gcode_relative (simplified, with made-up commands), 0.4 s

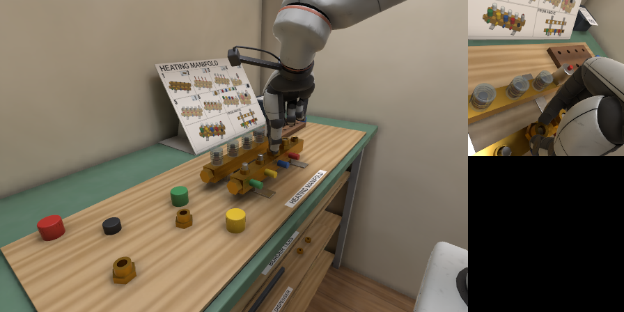R 537 6 95, 1 0 -100, 65 -76 0, 6, tips 22 47 176, 23 86 178, 9 64 90, -14 61 80, -31 60 72. Base. Camera 209 499 321, 63 -66 -41, -73 -68 -2

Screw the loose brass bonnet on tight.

G91 G1 X0.8 Y0.1 Z-0.2 A0.2 B-0.5 C-45.5 S0.0
